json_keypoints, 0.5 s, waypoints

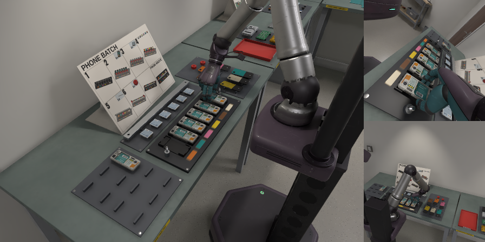R 401 -72 24, -3 -1 -100, -1 100 -1, 39, tips 15 19 124, 24 74 125, 7 74 125, -10 43 56, -22 42 51. Camera 5 819 737, 39 -64 -67, -85 -52 0
{"arm": {"points": [404.6, -71.2, 143.5, 401.0, -101.5, 23.8, 400.7, -42.3, 23.4], "thumb": [15.4, 19.5, 124.0], "index": [23.9, 73.6, 125.1], "middle": [6.8, 73.7, 125.1], "ring": [-10.5, 43.1, 55.7], "little": [-22.0, 41.6, 50.6]}}

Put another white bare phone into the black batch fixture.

{"arm": {"points": [404.8, -69.9, 139.0, 400.9, -93.0, 19.3, 400.7, -48.6, 19.0], "thumb": [16.5, 44.5, 117.0], "index": [22.5, 60.3, 122.2], "middle": [6.0, 61.2, 121.0], "ring": [-10.2, 42.6, 55.9], "little": [-21.6, 41.5, 50.6]}}
